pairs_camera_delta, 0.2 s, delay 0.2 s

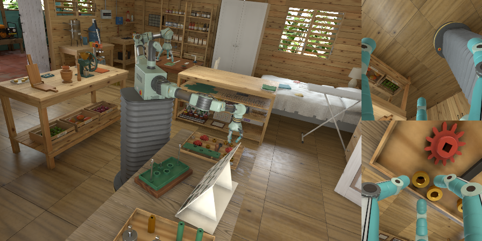R 374 140 1758, -11 90 43, -96 -20 19, 44, tips 0 -30 147, 26 15 147, -26 15 147. L -142 -601 2357, -11 90 43, 78 35 -53, 142, tips 0 82 147, 71 -41 147, -71 -41 147. Base. Camera 910, 10 -90 -43

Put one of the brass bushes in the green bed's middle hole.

R: position x=-4 y=+30 z=+14 rotation rx=+0.0 ry=+0.8 rz=+0.3 grip=+2 thumb thumb_x=+0 thumb_y=-1 thumb_z=+0 index index_x=+1 index_y=+1 index_z=+0 middle middle_x=-1 middle_y=+1 middle_z=+0 | L: position x=+0 y=+0 z=+0 rotation rx=-0.1 ry=+0.0 rz=+0.0 | base forward=+0 left=+0 turn_left=+0.0
